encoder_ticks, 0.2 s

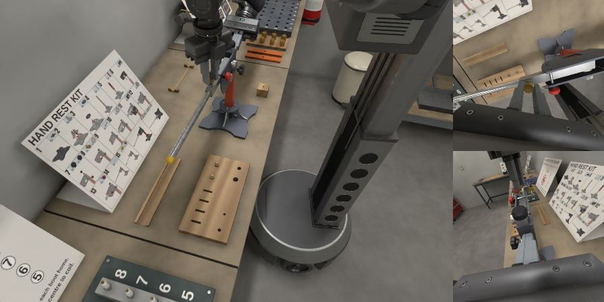R joints 42 49 -80 127 -16 -14 -129, 383 -53 264, 22 88 -42, 97 -24 0, 0. L joints 101 21 -110 122 -70 1 144, 428 142 305, -1 -2 -100, -70 -72 2, 18. Torso joints 939. Base. Camera 329 781 771, 5 -64 -77, -100 -9 1
2525,2610,1137,3492,1861,1890,582,0,3202,2292,796,3431,1256,2061,3690,18,939,0,0,2048

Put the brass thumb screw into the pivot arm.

2525,2609,1137,3492,1862,1889,581,0,3200,2291,796,3432,1256,2058,3691,14,939,0,0,2048
